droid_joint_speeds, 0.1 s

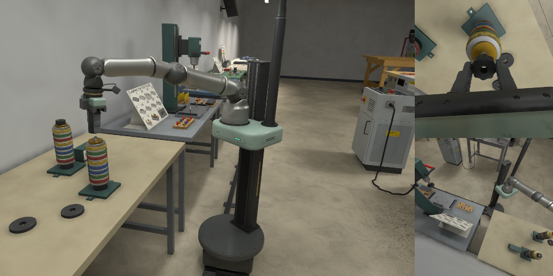R joints 12 69 42 25 -40 87 2, 779 -48 265, 8 0 -100, -4 100 -1, 38. Torso joints 589. Base. Camera 1170 996 601, -65 -69 -33, -74 67 3

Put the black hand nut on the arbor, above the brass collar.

[-0.01, 0.07, -0.01, -0.06, 0.02, 0.02, -0.03, 1.00, 0.001, 0.000, 0.000, 0.00]
